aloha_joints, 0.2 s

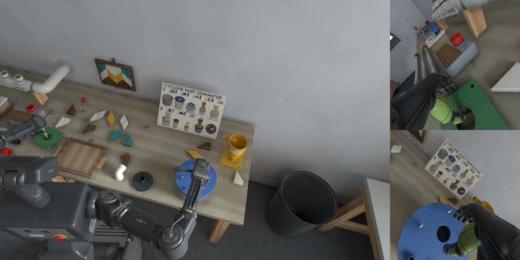R joints 59 127 -69 110 111 -41 -9, 278 -582 213, 3 -1 -100, 99 -16 3, 67, tips 15 6 125, 21 88 126, 4 88 125, -12 89 122, -28 91 109. L joints 79 44 -98 71 50 -78 104, 592 395 26, 0 0 -100, -42 -91 0, 56, tips 15 -11 125, 21 -82 126, 4 -82 125, -12 -83 122, -28 -85 109. Torso joints 400. Base. Camera -286 -496 1314, 60 -5 -80, 1 -100 7
[1.380, 0.761, -1.711, 1.242, 0.867, -1.367, 1.812, 0.58, 0.015, -0.011, 0.125, 0.021, -0.082, 0.126, 0.004, -0.082, 0.125, -0.012, -0.083, 0.122, -0.028, -0.085, 0.109, 1.025, 2.218, -1.213, 1.919, 1.943, -0.712, -0.164, 0.70, 0.015, 0.006, 0.125, 0.021, 0.088, 0.126, 0.004, 0.088, 0.125, -0.012, 0.089, 0.122, -0.028, 0.091, 0.109, 0.400, 0.000, 0.000, 0.000]

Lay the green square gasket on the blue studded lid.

[1.368, 0.756, -1.711, 1.235, 0.860, -1.358, 1.819, 0.59, 0.015, -0.011, 0.125, 0.021, -0.082, 0.125, 0.004, -0.082, 0.125, -0.012, -0.083, 0.122, -0.028, -0.085, 0.109, 1.025, 2.218, -1.213, 1.919, 1.944, -0.712, -0.164, 0.70, 0.015, 0.005, 0.125, 0.021, 0.088, 0.126, 0.004, 0.088, 0.125, -0.012, 0.089, 0.122, -0.028, 0.091, 0.108, 0.400, 0.000, 0.000, 0.000]
